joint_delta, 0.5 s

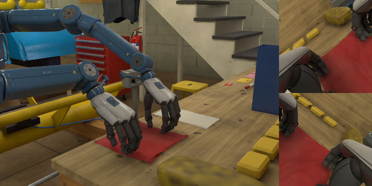R joints 58 67 -71 113 37 -77 88, 723 -442 888, 6 5 -100, 81 -58 2, 56, tips 21 28 177, 30 105 178, 6 105 178, -17 106 173, -39 109 155. L joints 97 -17 -141 42 -25 27 159, 871 -288 884, -4 -5 -100, -60 80 -1, 56, tips 21 -28 177, 30 -105 178, 6 -105 178, -18 -106 173, -39 -109 155. Torso joints 380. Camera 681 -1382 1345, 10 96 -28, 99 -11 -1

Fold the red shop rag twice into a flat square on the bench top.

R492497495493490510506500t500500500i500500500m500501500r500501500l500500500 L478504525484453504513501t500500500i500500500m500499500r500500500l500500500
